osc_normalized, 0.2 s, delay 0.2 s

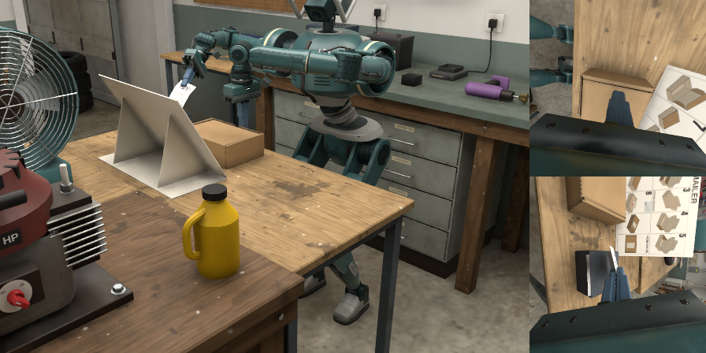R 428 -319 168, 74 29 -60, 56 22 80, 0. L 503 64 130, 0 0 -100, 100 0 0, 0. Base. Camera 1565 1236 637, -64 -65 -40, -71 70 -1

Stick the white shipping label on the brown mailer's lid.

[0.072, 0.279, 0.002, 0.000, -0.006, -0.006, 1.00, 0.000, 0.000, 0.000, 0.000, 0.000, 0.000, 1.00, 0.000, 0.000, 0.000]
